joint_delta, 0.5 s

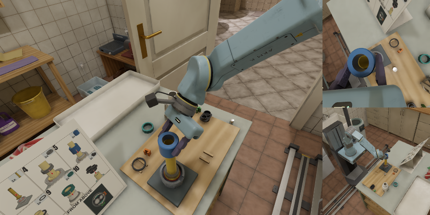R joints 21 33 25 104 31 45 65, 605 98 236, 24 62 -75, 94 -34 2, 54. Torso joints 555. Camera 411 306 603, 50 -54 -68, -79 -61 -9

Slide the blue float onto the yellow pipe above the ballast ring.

R506522506513521470478491
